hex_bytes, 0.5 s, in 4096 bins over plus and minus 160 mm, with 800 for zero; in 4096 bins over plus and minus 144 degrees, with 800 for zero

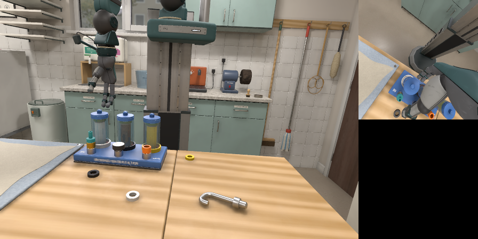R -261 128 704, -14 80 -59, 18 60 78, 83, tips 15 -2 124, 21 95 125, 5 96 125. Base. Camera 325, 1 26 96, 100 -5 0

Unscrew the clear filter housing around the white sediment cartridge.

80B9E1A7880080080023D800800800800800800800800800800800800
